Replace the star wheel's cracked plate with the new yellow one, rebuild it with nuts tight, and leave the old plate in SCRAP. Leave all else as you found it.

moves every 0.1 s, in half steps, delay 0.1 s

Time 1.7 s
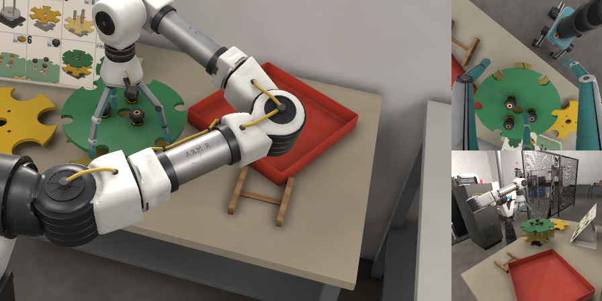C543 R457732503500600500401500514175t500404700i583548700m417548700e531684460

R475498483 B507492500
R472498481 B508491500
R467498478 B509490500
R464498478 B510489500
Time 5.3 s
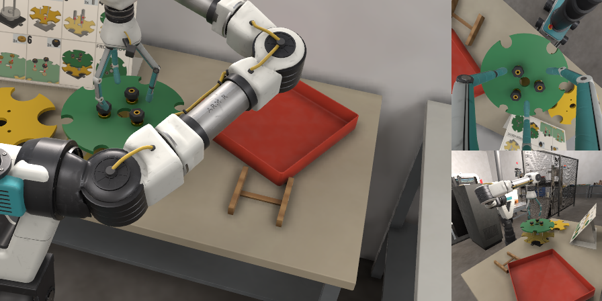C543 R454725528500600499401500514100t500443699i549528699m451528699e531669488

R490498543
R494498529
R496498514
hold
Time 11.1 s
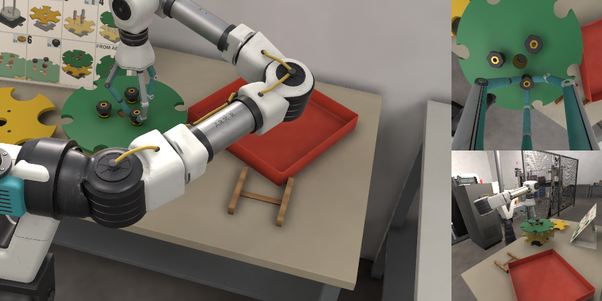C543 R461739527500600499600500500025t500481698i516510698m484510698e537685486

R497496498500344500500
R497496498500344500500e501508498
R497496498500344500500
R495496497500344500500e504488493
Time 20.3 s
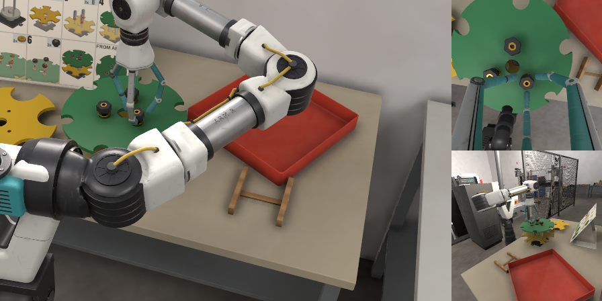C543 R461738527499600500575500434044t500472699i525514700m476514699e538679484

R497498498500662500500
R498498496500662500500
R498498496500662500500e504484493
R498498499500662500500
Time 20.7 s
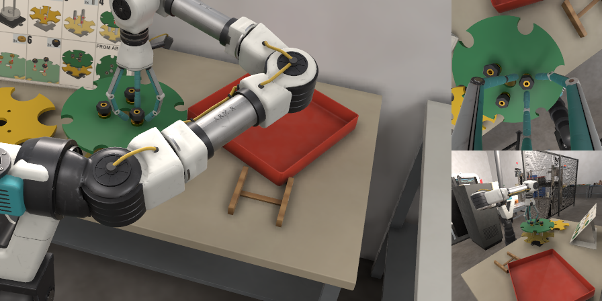C543 R461738527499600500494500400044t500472699i525514700m476514699e538676483

R498498499500660500500t500502500i497499500m502499500
R497498498500660500500t500507500i492496500m507496500e500482493
R497498498500654500500t500502500i499499499m500499500
R497496498500622500500t500505499i493495498m507496498
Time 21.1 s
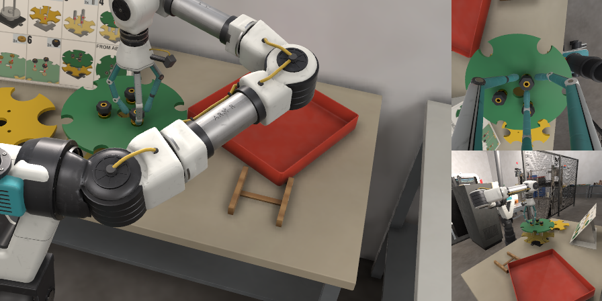C543 R461738527500600501419500442038t500474699i522513700m478513699e538674483

R497498498500576500500t500512497i485491495m516491495
R498498499500496500500t500519494i476486491m524486491
R498498499500424500500t500498501i500501501m500499501
R498496499500372500500t500505499i490496498m508494498e505518499
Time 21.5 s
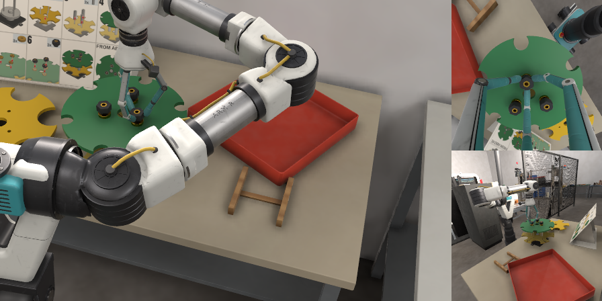C543 R461738527500600501401500487026t500480698i517509698m483510698e537672482

R498496499500350500500t500512497i482490494m518490494
R498498499500342500500t500517495i478485491m524489491
R498498499500340500500i479485491e505516499
R498498499501340498500
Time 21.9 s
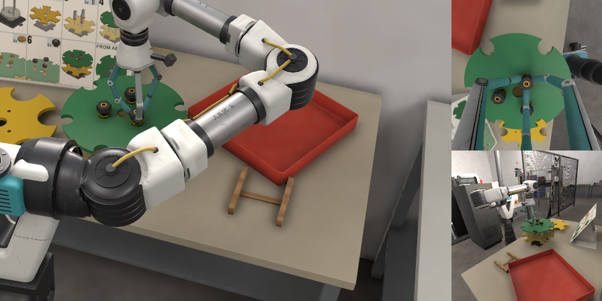C543 R461738527499600500436500423026t500480698i516510699m482509699e538675483

R497498498501340498500t500515495
R497498498501338498500m524490491
R497498498500338500500
R497498498500338500500e502514501
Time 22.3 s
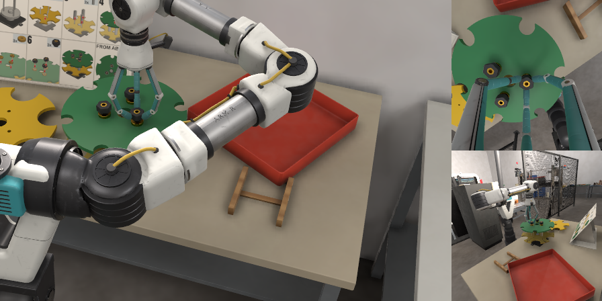C543 R461738527500600500520500402026t500481698i516510699m483509699e537677484

R497498498500338500500
R498498496500338500500
R498498496500338500500
R498498496500340500500e503514499
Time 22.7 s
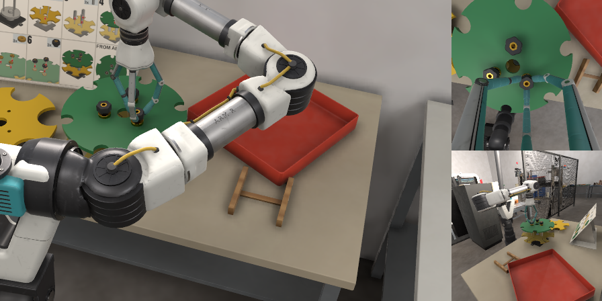C543 R461738527500600500594500465026t500480698i516509699m484509699e537680485

R497498498500340500500
R497498498500338500500
R497498498500338500500
R498498496500338500500i479485491m523490491
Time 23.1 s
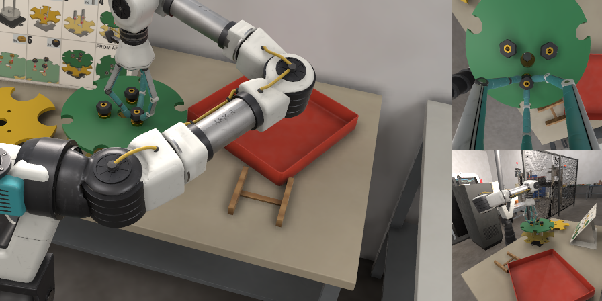C543 R461738527500600500591500541026t500481698i517509699m484510699e537682485

R498498496500340500500e503516499
R498498496500340500500
R497496498500338500500
R497498498500338500500e504512498
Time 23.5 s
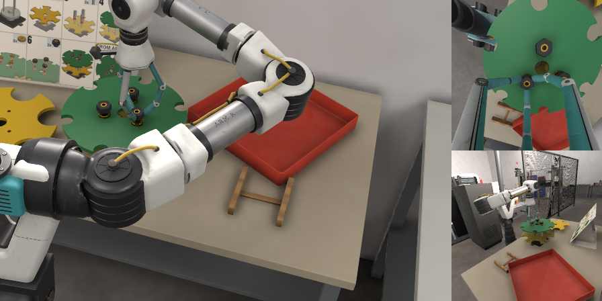C543 R461738527500600500525500597026t500481698i517509699m484511698e537684486

R497498498500344500500t500511497i483489494m517492494
R498498496500378500500t500504499i494496498m506497498
R498498496500420500500t500499500i501500500m500501500
R498498499501458498500t500499500i501500500m499501500
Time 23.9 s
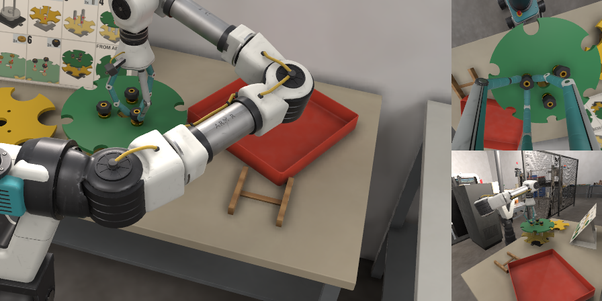C543 R461738527500600500444500583027t500481698i517510699m483511699e537686486

R498498499t500498500i502500500
Rt500498500i502500500m499501500
Rt500495500i505502500m496503500
Rt500495501i505503500m495503500
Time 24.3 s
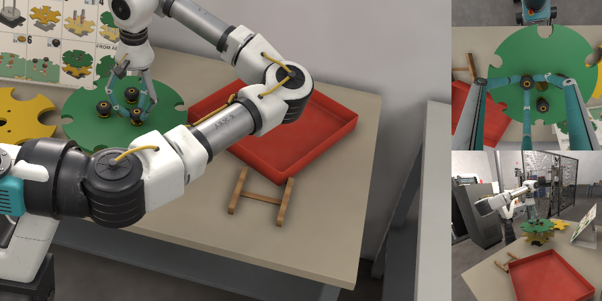C543 R461738527500600500430500572032t500478698i520511699m481512699e537686487

Rt500496501
R497498498500526500500t500498501
R497498498500574500500m499500500
R497498498500618500500t500499500e504488493
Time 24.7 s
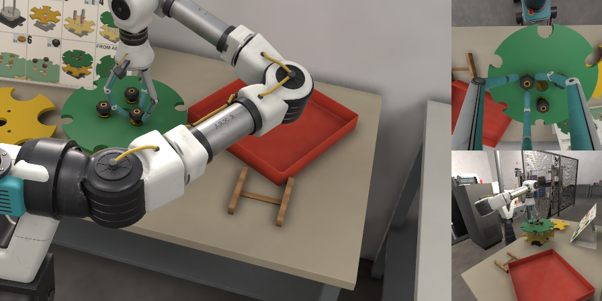C543 R461738527500600500432500573043t500473699i524514699m477515699e537686487

R497498498500644500500
R498496499500656500500
R498496499500660500500
R498498499500662500500e508492491
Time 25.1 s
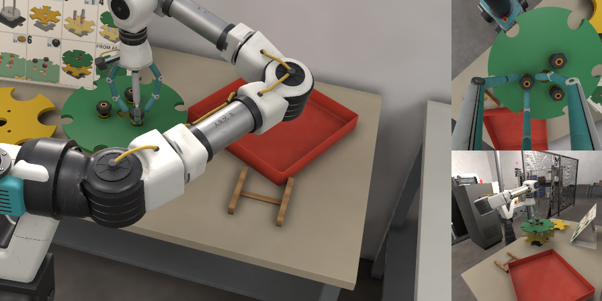C543 R461738527501600500496500600043t500472699i524514699m476514699e537684486

R497498498500662500500
R498498496500662500500
R498498496500662500500e507484488
R498498499502660501500
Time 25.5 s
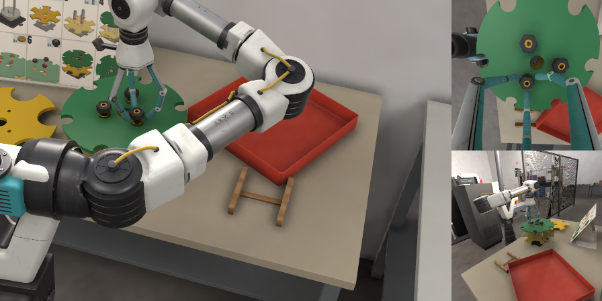C543 R461738527500600499576500565043t500472699i524514699m476514699e537683486

R498496499500660500500
R497496498500662500500
R497498498500662500500
R497498498501662498500e506486490
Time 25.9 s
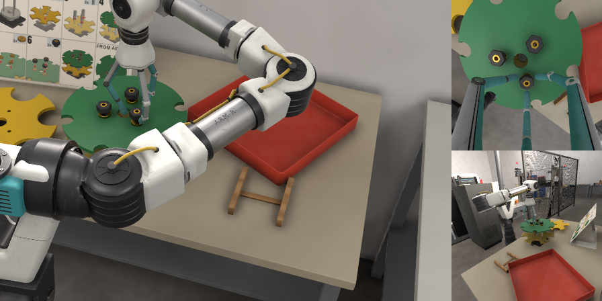C543 R461738527500600499598500481043t500472699i524514699m476514699e537680485

R497498498501662498500
R498498499500662500500
R498498499500662500500
R498498499500660500500
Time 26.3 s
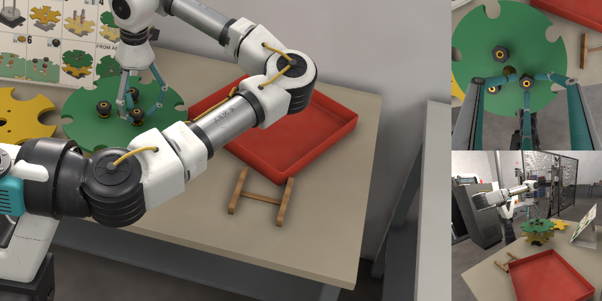C543 R461738527500600500546500411043t500472699i524514699m476514699e537678484

R498498496500660500500e503480490
R498498496500662500500
R497498498500662500500
R497498498500662500500t500505500i496498500m504497500
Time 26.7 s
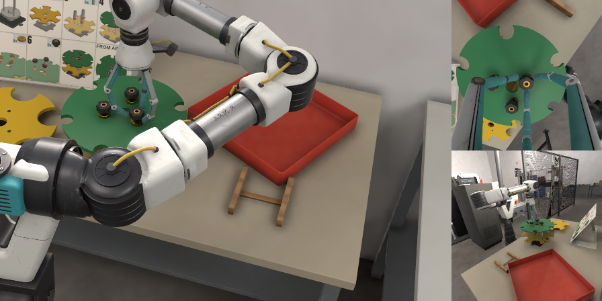C543 R461738527500600500460500408043t500472699i524514699m476514699e538675483

R498498499500662500500t500511500i491495500m508495500e501482491
R498498499500640500500t500503499i496498499m503498499
R498496499500604500500t500508498i489494497m511493497
R497496498500536500500t500513495i482490493m518489493
